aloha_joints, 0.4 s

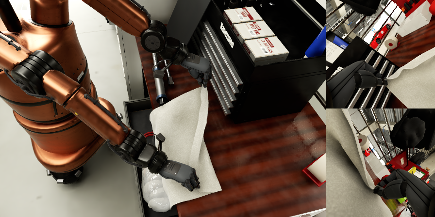R joints -2 91 -16 36 -4 -20 -1, 808 -110 734, 60 5 -80, 80 7 60, 0, tips 12 36 104, 15 44 106, 5 38 53, -8 36 47. L joints -41 71 -59 84 56 -1 -13, 686 145 852, 29 12 -95, -89 -32 -31, 0, tips 11 -36 105, 15 -43 105, 5 -38 53, -8 -36 47. Torso joints 19. Camera 854 -364 1417, -32 51 -80, 84 54 1
[-0.715, 1.238, -1.024, 1.468, 0.976, -0.023, -0.231, 0.00, 0.011, -0.036, 0.105, 0.015, -0.043, 0.105, 0.005, -0.038, 0.053, -0.008, -0.036, 0.047, -0.034, 1.595, -0.286, 0.622, -0.066, -0.353, -0.016, 0.00, 0.012, 0.036, 0.104, 0.015, 0.044, 0.106, 0.005, 0.038, 0.053, -0.008, 0.036, 0.047, 0.019]

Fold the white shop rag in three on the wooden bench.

[-0.706, 1.261, -1.072, 1.417, 0.989, 0.044, -0.221, 0.00, 0.014, -0.053, 0.100, 0.017, -0.027, 0.099, 0.006, -0.038, 0.053, -0.008, -0.036, 0.047, -0.034, 1.604, -0.287, 0.604, -0.062, -0.343, -0.018, 0.00, 0.014, 0.051, 0.099, 0.017, 0.027, 0.099, 0.005, 0.038, 0.053, -0.008, 0.035, 0.048, 0.019]
